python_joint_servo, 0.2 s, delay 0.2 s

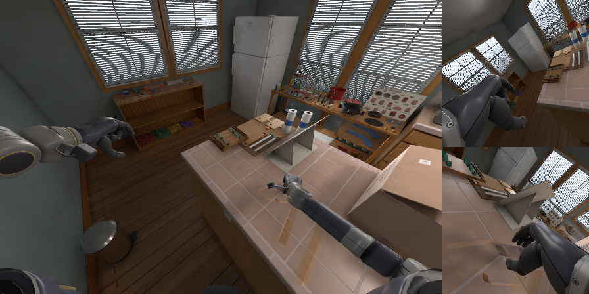R joints 69 50 -105 86 -3 -49 76, 560 -335 1004, 25 -10 -96, 89 -36 27, 39, tips 15 20 124, 21 74 125, 4 75 125, -12 75 122, -27 77 110. L joints 96 100 -72 121 86 -40 24, 471 298 1376, 43 -9 -90, -88 18 -44, 40, tips 15 -9 124, 15 -84 125, 6 -44 74, -10 -40 66, -21 -40 59. Torso joints 803. Base. Head 0 41. Camera 117 0 1672, 75 0 -66, 0 -100 0
right.servo_j([1.211, 0.876, -1.833, 1.494, -0.047, -0.848, 1.318])
right.gripper.move(0.039)
right.move_thumb(0.015, 0.020, 0.124)
right.move_index(0.021, 0.074, 0.125)
right.move_middle(0.004, 0.075, 0.125)
right.move_ring(-0.012, 0.075, 0.122)
right.move_little(-0.027, 0.077, 0.110)
left.servo_j([1.683, 1.740, -1.263, 2.104, 1.494, -0.698, 0.427])
left.gripper.move(0.040)
left.move_thumb(0.015, -0.009, 0.124)
left.move_index(0.015, -0.084, 0.125)
left.move_middle(0.006, -0.044, 0.074)
left.move_ring(-0.010, -0.040, 0.066)
left.move_little(-0.021, -0.040, 0.059)
torso.move(0.803)
base.move(0.000, 0.000, 0.000)
head.move(0.001, 0.721)

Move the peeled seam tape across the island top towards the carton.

right.gripper.move(0.029)
right.move_thumb(0.015, 0.025, 0.124)
right.move_index(0.021, 0.068, 0.125)
right.move_middle(0.004, 0.068, 0.125)
right.move_ring(-0.012, 0.068, 0.122)
right.move_little(-0.027, 0.072, 0.110)
left.move_little(-0.021, -0.040, 0.058)
head.move(0.001, 0.720)
